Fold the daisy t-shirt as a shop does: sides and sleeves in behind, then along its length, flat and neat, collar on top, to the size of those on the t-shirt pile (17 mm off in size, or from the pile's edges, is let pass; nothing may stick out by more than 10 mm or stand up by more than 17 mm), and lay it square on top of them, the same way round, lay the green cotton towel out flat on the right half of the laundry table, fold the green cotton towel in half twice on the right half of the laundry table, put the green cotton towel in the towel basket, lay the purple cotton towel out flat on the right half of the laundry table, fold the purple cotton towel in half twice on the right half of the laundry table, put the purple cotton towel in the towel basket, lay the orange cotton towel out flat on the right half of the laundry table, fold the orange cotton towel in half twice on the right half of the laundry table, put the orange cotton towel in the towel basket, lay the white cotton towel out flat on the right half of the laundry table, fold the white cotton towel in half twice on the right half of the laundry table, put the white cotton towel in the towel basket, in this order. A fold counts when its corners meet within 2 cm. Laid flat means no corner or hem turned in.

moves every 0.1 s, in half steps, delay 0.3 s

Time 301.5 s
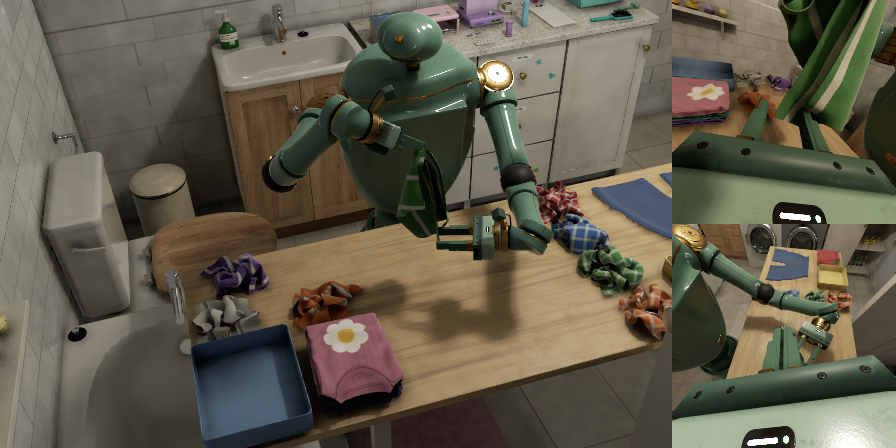C537 R531704583577556530548479415002e449726597 L540761571402509518518500598042e601767633

hold
hold
hold
hold
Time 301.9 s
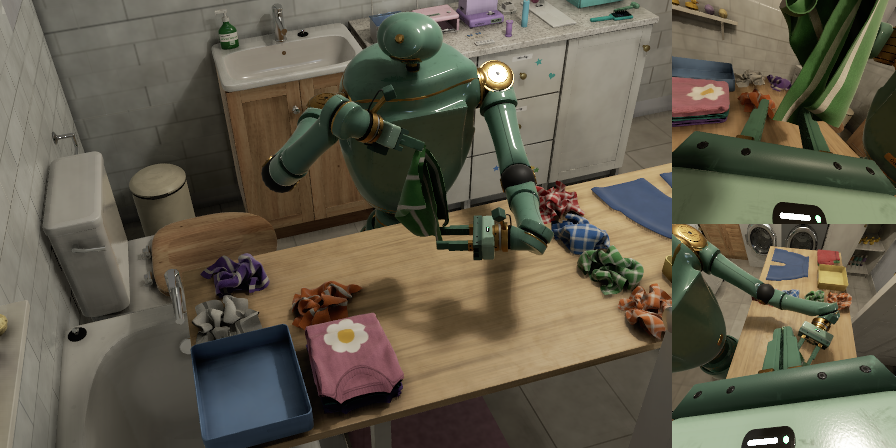C537 R531704583577556530548479415002e449726598 L540761571402509518518500598042e601767633

hold
hold
hold
hold
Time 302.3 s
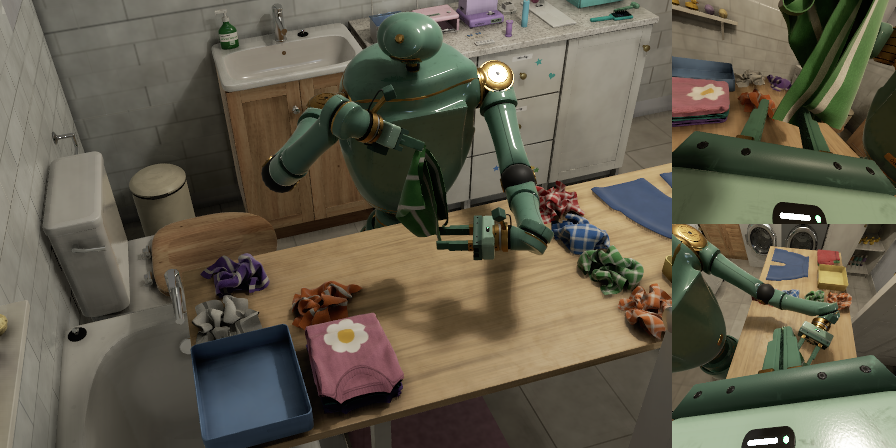C537 R531704583577556530548479415002e449726598 L540761571402509518518500598042e601767633

hold
hold
hold
hold
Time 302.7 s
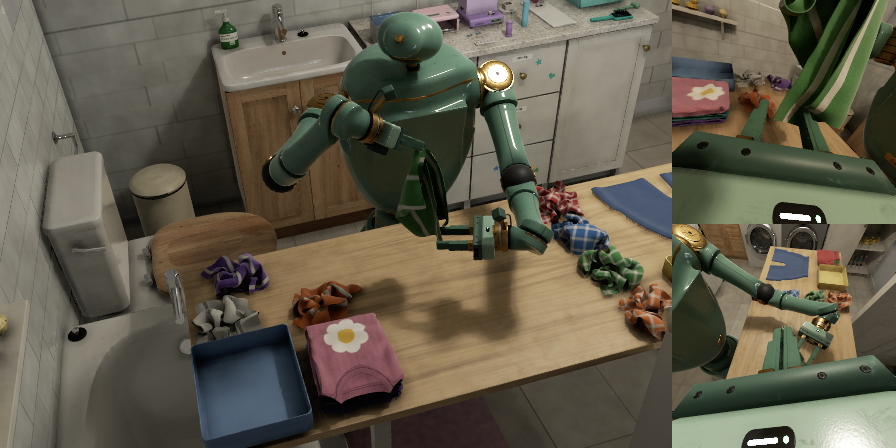C537 R531704583577556530548479415002e449726598 L540761571402509518518500598042e601767633

L494498500
L489498499
L487496499
L487498499
L487498497
L489498497
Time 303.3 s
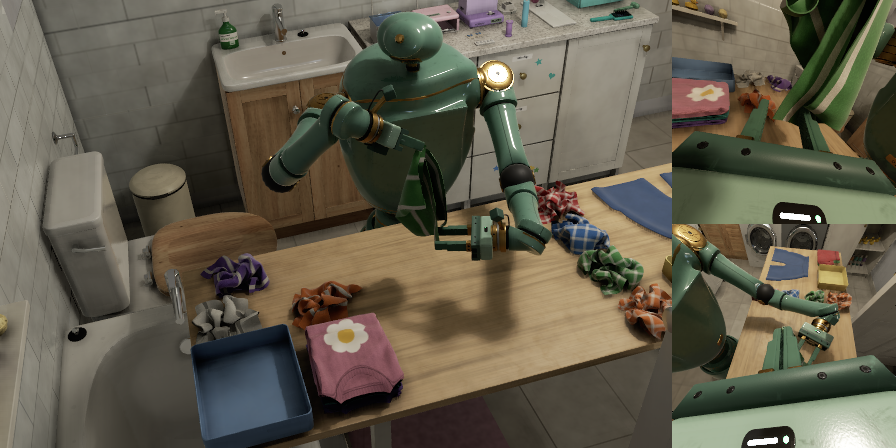C537 R531704583577556530548479415002e449726598 L538761571402509518518500598042e601767632

L494498500
hold
hold
hold
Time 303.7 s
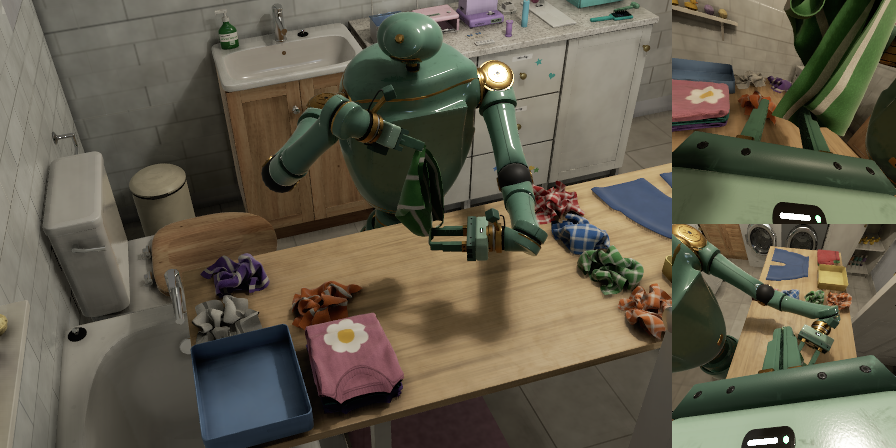C537 R531704583577556530548479415002e449726598 L536761570402509518518500598042e599766632

L511498495500500500503
L522498490500500500503
L536498486500498500495
L544498486
L552498492
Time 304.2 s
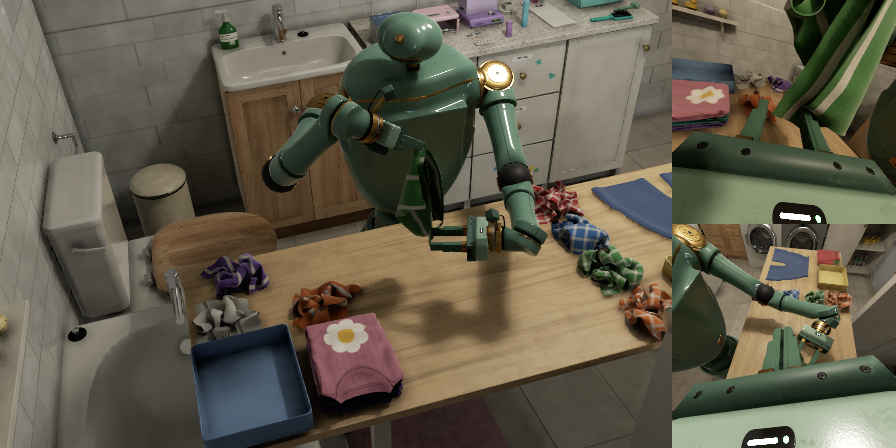C537 R531704583577556530548479415002e449726598 L537761570402509518518500598045e599765632

L554496499500498500505
L552492508
L548486516
L545482521
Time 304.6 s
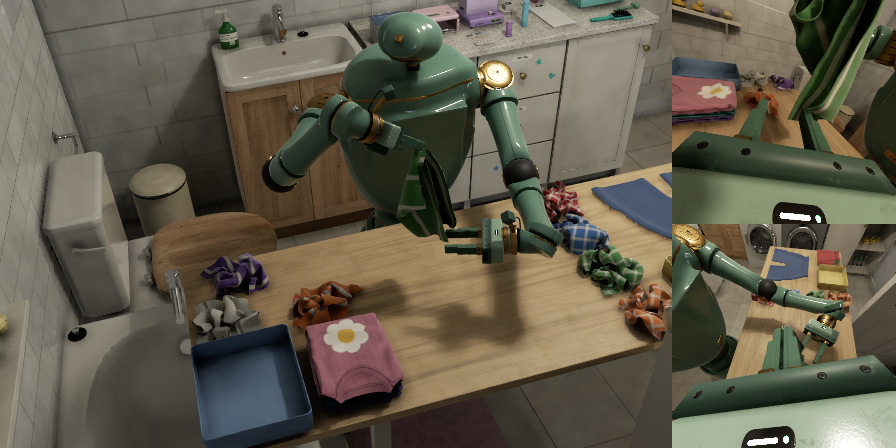C537 R531704583577556530548479415002e449726598 L546761567402509517517500599045e603761630

L544478523
L542476526
L539478527
L529482523
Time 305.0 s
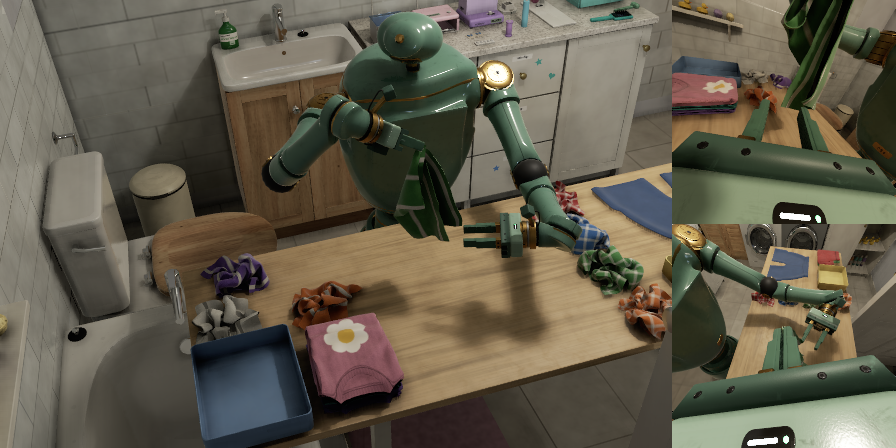C537 R531704583577556530548479415002e449726598 L556758569402509516516499599040e610764632

L521486517
L511490509
hold
L499498502
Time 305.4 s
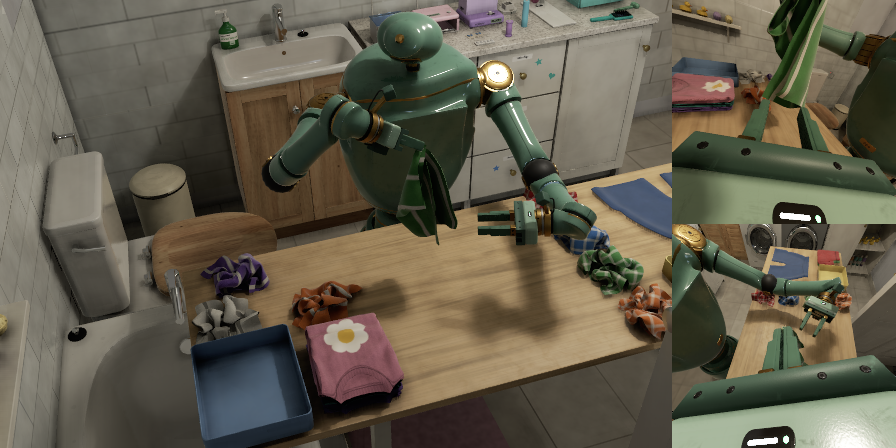C537 R531704583577556530548479415002e449726598 L564754574402509516516499599040e617766636

hold
hold
hold
hold
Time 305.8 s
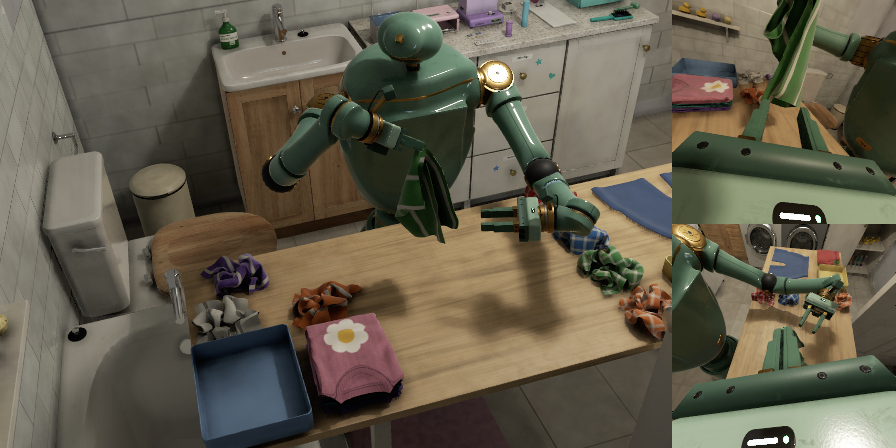C537 R531704583577556530548479415002e449726598 L566753575402509516516499599040e618767636

hold
hold
hold
hold
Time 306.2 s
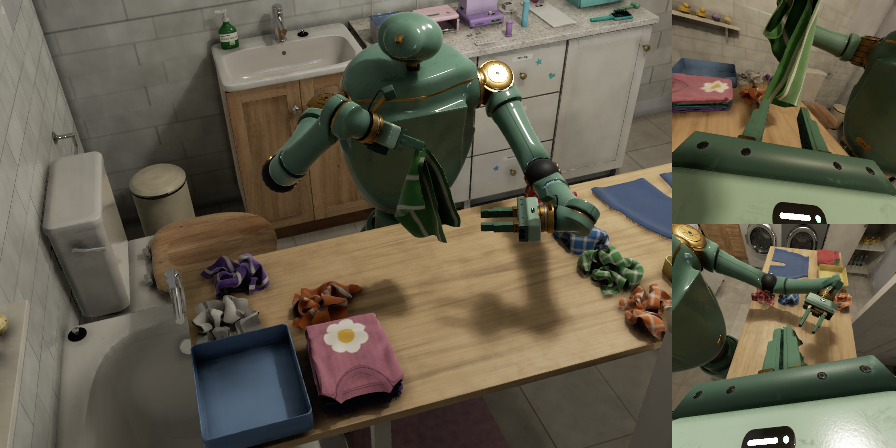C537 R531704583577556530548479415002e449726598 L566753575402509516516499599040e618767636

hold
hold
hold
hold
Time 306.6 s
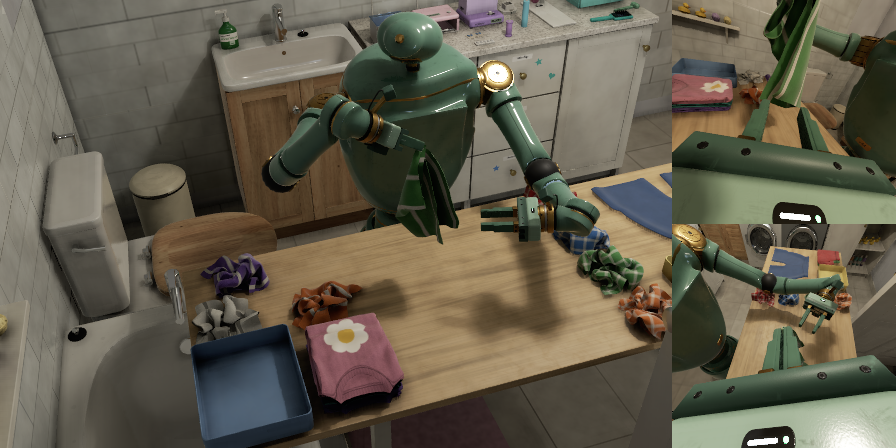C537 R531704583577556530548479415002e449726598 L566753575402509516516499599040e618767636

hold
hold
hold
hold
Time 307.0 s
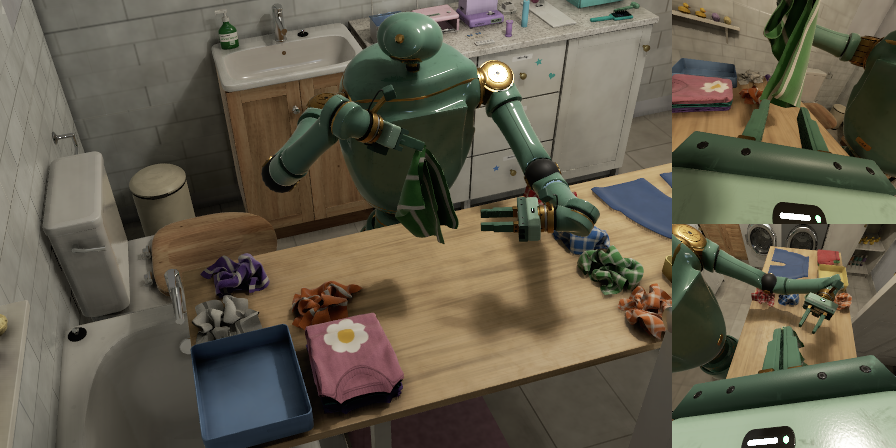C537 R531704583577556530548479415002e449726598 L566753575402509516516499599040e618767636

hold
L489500499
L481502497
L469502500
